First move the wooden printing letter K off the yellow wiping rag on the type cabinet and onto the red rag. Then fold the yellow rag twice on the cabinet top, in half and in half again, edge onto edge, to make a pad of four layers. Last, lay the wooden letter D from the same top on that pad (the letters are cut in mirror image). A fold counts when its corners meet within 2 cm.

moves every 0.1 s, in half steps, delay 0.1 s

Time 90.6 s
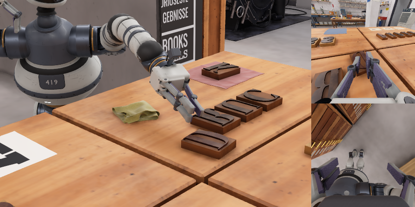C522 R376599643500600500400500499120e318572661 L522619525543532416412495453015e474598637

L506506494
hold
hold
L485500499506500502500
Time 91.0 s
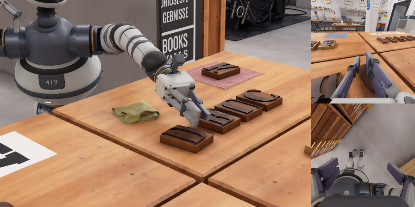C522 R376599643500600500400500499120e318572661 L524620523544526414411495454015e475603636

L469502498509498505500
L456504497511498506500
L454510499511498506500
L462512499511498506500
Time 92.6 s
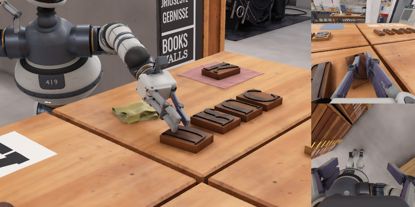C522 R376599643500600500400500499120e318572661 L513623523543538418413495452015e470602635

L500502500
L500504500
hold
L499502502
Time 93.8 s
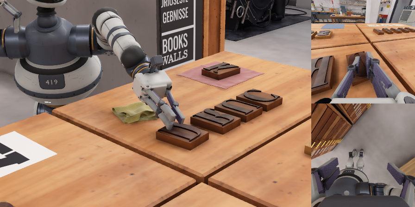C522 R376599643500600500400500499120e318572661 L510624529543537418412494452015e462592638

L490504524
L491504520
L493506514
L497506508
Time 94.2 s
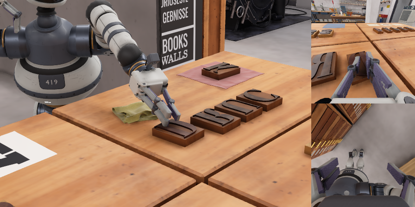C522 R376599643500600500400500499120e318572661 L507624533543537418412494452015e458586641

hold
hold
L499492502502500501500
L496484505504498501540
L490484511508488503540
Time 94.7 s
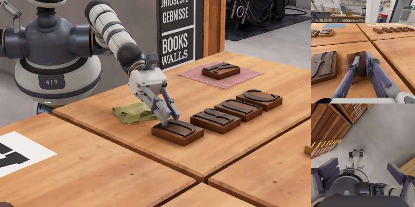C522 R376599643500600500400500499120e318572661 L507624534543538418413494452015e457585642

L482492515511476504540
L477498517513468505540
L475500517515466505540
L477498517515466505536
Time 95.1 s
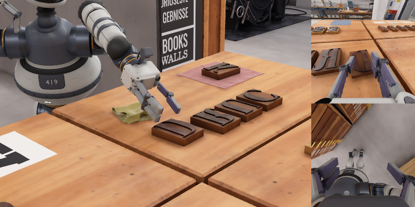C522 R376599643500600500400500499120e318572661 L504622537552544427420496440056e451586642

L480498516513470505500
L485500512508480503500
L494502504
hold
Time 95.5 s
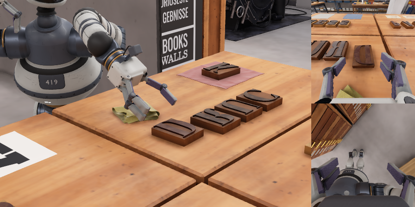C522 R376599643500600500400500499120e318572661 L500621540564551442433499426092e448592639

hold
hold
L506510494
L513522488
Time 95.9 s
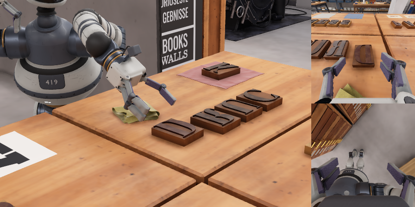C522 R376599643500600500400500499120e318572661 L500621540564551443434499425092e448592639

L519530481500498500500
L520530479
L519526483
L515520486
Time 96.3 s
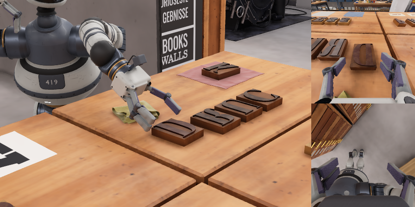C522 R376599643500600500400500499120e318572661 L504627537565552444435500424092e452598636

hold
L503504497
hold
L500500500500500500468
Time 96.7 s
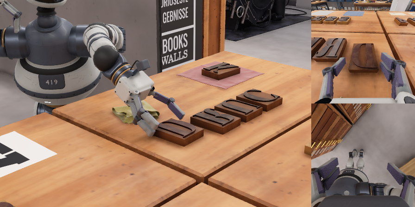C522 R376599643500600500400500499120e318572661 L505629535565551443434499425092e456602634

hold
hold
hold
hold
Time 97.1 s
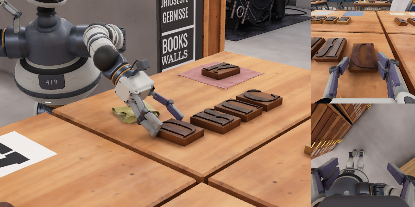C522 R376599643500600500400500499120e318572661 L506629535565551444434499424073e456602634

hold
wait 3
Le511494500
hold
Le518488502
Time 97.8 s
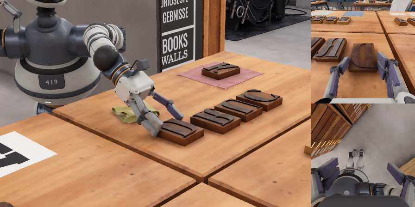C522 R376599643500600500400500499120e318572661 L506629535565551444435499424073e456602634

L500502500
Le523490502
hold
Le523494502
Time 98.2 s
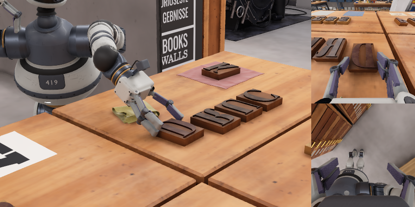C522 R376599643500600500400500499120e318572661 L505629535565551444435499424073e459600635

Le527496501
hold
Le525502500
Le528504499
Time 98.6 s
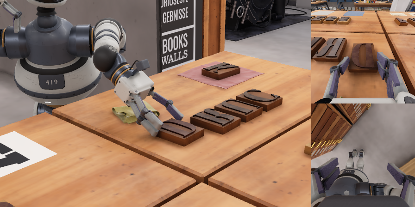C522 R376599643500600500400500499120e318572661 L505629535565551444435499424073e464599635

Re503500499 Le527508501
Le522512499
Re501498498 L501502498e522512499
Le524518498
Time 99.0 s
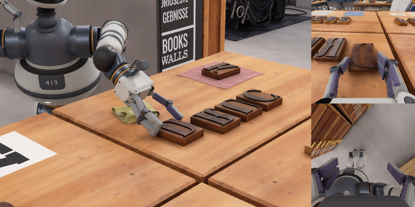C522 R376599643500600500400500499120e319572661 L505629535565551444435499424073e468600635

Le522516499
Le516516497
Le517518500
Le516522497
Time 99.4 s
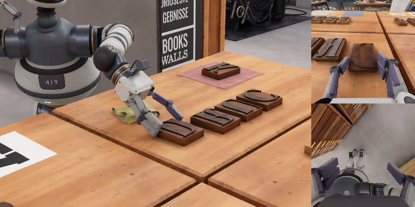C522 R376599643500600500400500499120e318572660 L505629535565551444435499424073e472603635

L499494502501502498500
L498480506501506498500
L494460511500510500500
L488444521499516502500
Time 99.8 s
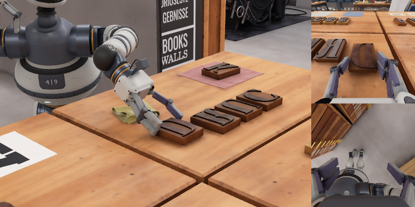C522 R376599643500600500400500499120e318572661 L505628536564551443433500426073e476604636

L477442534500520500500e571452546
L464456555502524501500
L453476573502524501500
L446492583502524501500
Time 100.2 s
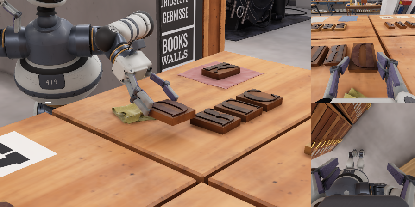C522 R376599643500600500400500499120e318572660 L501617542556550434424500435073e490594644

L441500585502524501500e569490558
L441502585504524501500e559500550
L444504582504522501500e549502547
L449510573504520501500
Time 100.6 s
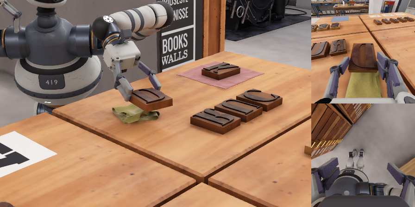C522 R376599643500600500400500499120e318572660 L489616559544550425414500449073e504591657

L461524556504514501500
L475528534
L487528519
hold
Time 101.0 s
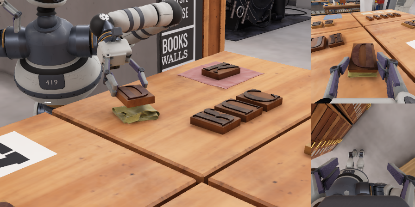C522 R376599643500600500400500499120e318572661 L481619571535551421409500459073e510591663

hold
hold
L502510501
L505518504
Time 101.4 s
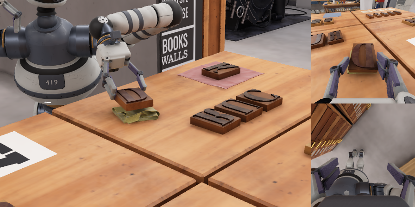C522 R376599643500600500400500499120e318572661 L481621572536552422409500459073e510592663

L505520504
L501516504
L497514503
L497514503
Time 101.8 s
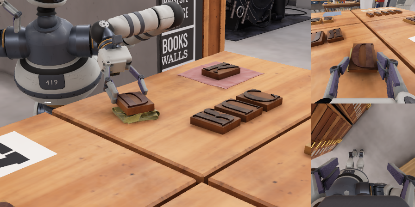C522 R376599643500600500400500499120e318572661 L481625573536552422409500459073e511593663

L497514503
L497514503
hold
hold
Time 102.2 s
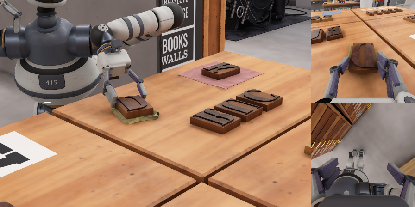C522 R376599643500600500400500499120e318572661 L481627574536551422409500459073e511594662

hold
hold
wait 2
L500502500500500500517
hold
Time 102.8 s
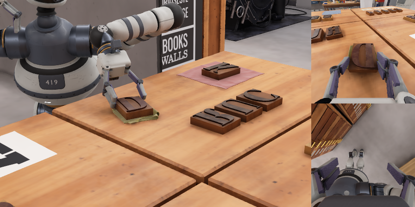C522 R376599643500600500400500499120e318572660 L480628574536551422409500459073e511594662

hold
hold
hold
hold
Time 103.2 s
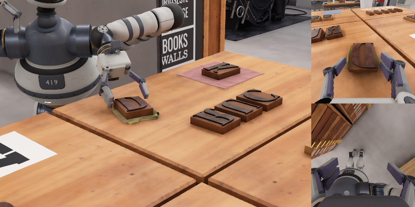C522 R376599643500600500400500499120e318572660 L480628574536551422409500459090e511594662

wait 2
L498486506
L493472513e504494508
L491458520e501490509
L491452525
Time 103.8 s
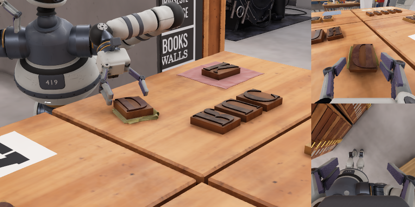C522 R376599643500600500400500499120e318572661 L480625575535551422409500459090e512593663

L493440527
L496428528e504488514
L498426529e504496508
L502432526e503500503
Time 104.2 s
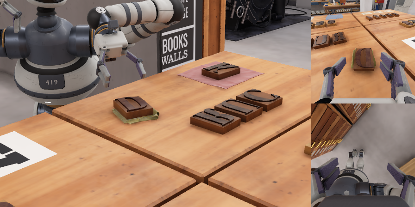C522 R376599643500600500400500499120e318572661 L478613580535551422409500459090e512590666

L500448519e499496502
L500466511
L501482504
hold
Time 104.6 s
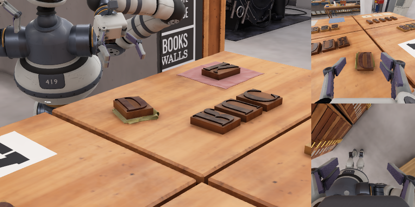C522 R376599643500600500400500499120e318572661 L478603585535551422409500459090e512589667

hold
hold
hold
hold
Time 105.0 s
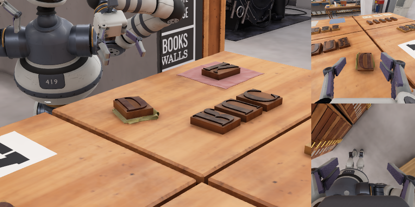C522 R376599643500600500400500499120e318572661 L479602585536551422409500459090e512589667

hold
hold
hold
hold
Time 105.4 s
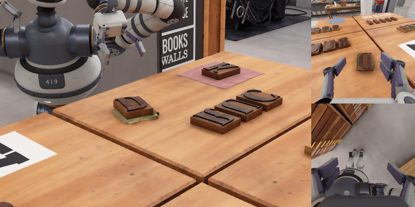C522 R376599643500600500400500499120e318572661 L479602585536551422409500459090e512589667

done
